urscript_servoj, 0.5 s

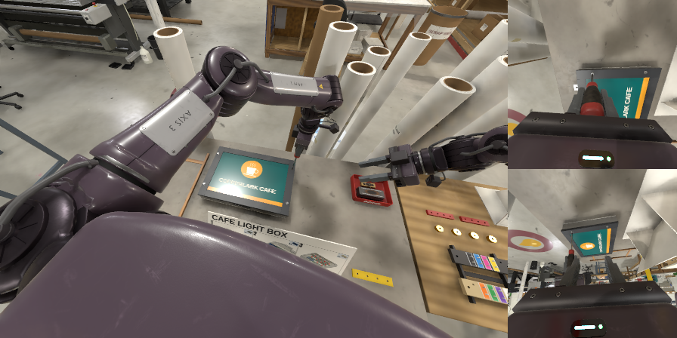R joints 83 58 -89 87 -64 37 31, 517 -186 1175, -6 71 -71, -100 -8 1, 47. L joints 96 -4 -125 50 -66 27 -120, 602 26 1085, 0 1 -100, -100 -4 0, 29. Torso joints 937. Base. Head 23 57. Camera 122 25 1634, 49 21 -84, 39 -92 0
servoj([1.4566, 1.0148, -1.5488, 1.5234, -1.1190, 0.6477, 0.5448]) # right
rq_move(147) # right
servoj([1.6806, -0.0678, -2.1823, 0.8668, -1.1450, 0.4692, -2.0990]) # left
rq_move(188) # left
set_torso([0.937])
set_base([0.000, 0.000, 0.0000])
set_head([0.3990, 0.9994])

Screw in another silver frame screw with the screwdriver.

servoj([1.4563, 1.0165, -1.5482, 1.5260, -1.1186, 0.6470, 0.5455]) # right
servoj([1.6784, -0.0529, -2.1291, 0.8668, -1.1855, 0.4374, -1.9457]) # left
rq_move(254) # left
set_base([0.000, 0.000, 0.0003])
